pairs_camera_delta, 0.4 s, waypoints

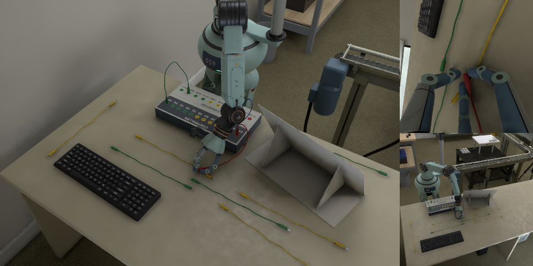R -3 137 1453, -50 84 19, 53 13 84, 21, tips 0 -21 146, 19 2 144, -17 2 144. Base. Camera 1147, 0 -70 -71

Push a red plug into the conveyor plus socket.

position x=-3 y=+9 z=+6 rotation rx=+0.3 ry=+0.0 rz=-0.2 grip=+13 thumb thumb_x=+0 thumb_y=+0 thumb_z=+0 index index_x=-2 index_y=+21 index_z=+5 middle middle_x=-3 middle_y=+18 middle_z=+5 | base forward=+0 left=+0 turn_left=+0.0
